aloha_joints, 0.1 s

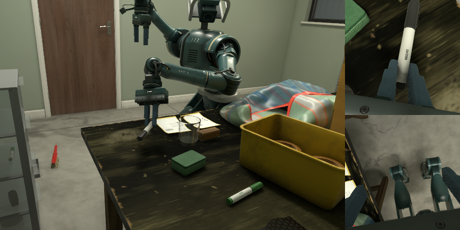R joints 130 3 -98 72 -50 98 -112, 414 41 314, 0 0 -100, 0 -100 0, 110. L joints 65 57 -56 84 39 -97 60, 555 496 88, 26 53 -81, 72 -66 -20, 16. Torso joints 257. Camera 905 1284 450, -45 -82 -36, -88 46 5
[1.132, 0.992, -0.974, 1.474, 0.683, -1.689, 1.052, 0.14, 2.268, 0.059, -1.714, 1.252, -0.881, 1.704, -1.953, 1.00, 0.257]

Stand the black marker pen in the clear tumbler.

[1.177, 1.011, -0.995, 1.493, 0.705, -1.728, 0.875, 0.00, 2.268, 0.059, -1.714, 1.252, -0.881, 1.704, -1.952, 1.00, 0.257]
